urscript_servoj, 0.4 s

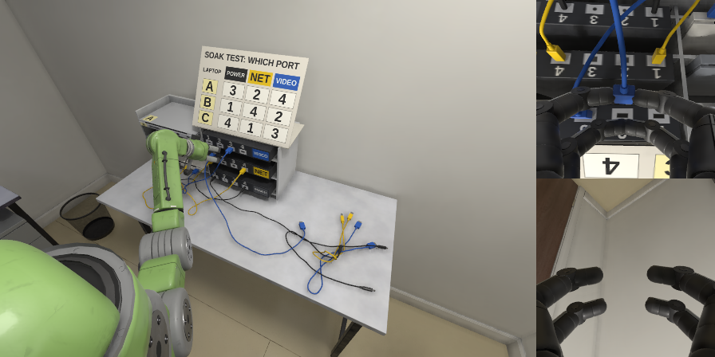R joints 26 -16 80 81 45 -136 -33, 502 -428 1102, 50 -35 -79, 57 82 0, 40, tips 18 -28 131, 18 28 130, -18 28 131, -18 -28 131. L joints 40 27 36 52 57 -87 -102, 690 541 1024, 79 0 -62, 0 100 0, 14, tips 17 13 130, 18 -17 131, -18 -5 132, -18 5 132. Torso joints 690. Base. Head 25 41. Camera 109 36 1544, 68 32 -66, 42 -91 0
servoj([0.4525, -0.2824, 1.3990, 1.4083, 0.7932, -2.3778, -0.5803]) # right
rq_move(174) # right
set_thumb([0.018, -0.028, 0.131]) # right
set_index([0.018, 0.028, 0.130]) # right
set_middle([-0.018, 0.028, 0.131]) # right
set_ring([-0.018, -0.028, 0.131]) # right
servoj([0.6964, 0.4783, 0.6240, 0.9097, 1.0009, -1.5246, -1.7797]) # left
rq_move(226) # left
set_thumb([0.017, 0.013, 0.130]) # left
set_index([0.018, -0.017, 0.131]) # left
set_middle([-0.018, -0.005, 0.132]) # left
set_ring([-0.018, 0.005, 0.132]) # left
set_torso([0.690])
set_base([0.000, 0.000, 0.0000])
set_head([0.4345, 0.7214])

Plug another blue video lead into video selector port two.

servoj([0.4555, -0.2812, 1.3972, 1.4077, 0.7939, -2.3764, -0.5833]) # right
set_ring([-0.018, -0.028, 0.130]) # right
servoj([0.6922, 0.4764, 0.6224, 0.9112, 0.9957, -1.5202, -1.7781]) # left
rq_move(255) # left
set_thumb([0.018, 0.007, 0.127]) # left
set_index([0.023, -0.007, 0.127]) # left
set_middle([-0.018, 0.007, 0.125]) # left
set_ring([-0.018, -0.007, 0.124]) # left
set_base([0.000, 0.000, 0.0001])
set_head([0.4325, 0.7215])
